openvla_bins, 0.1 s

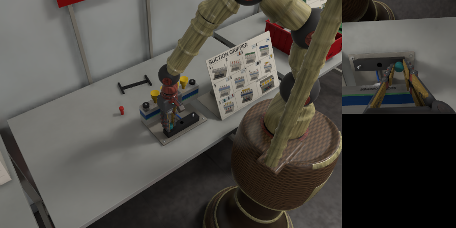R -6 45 1261, 0 68 73, -81 43 -40, 26. Base. Camera 1018, -1 -69 -72

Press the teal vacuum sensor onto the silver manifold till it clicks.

128 130 130 128 128 128 31 128 128 128
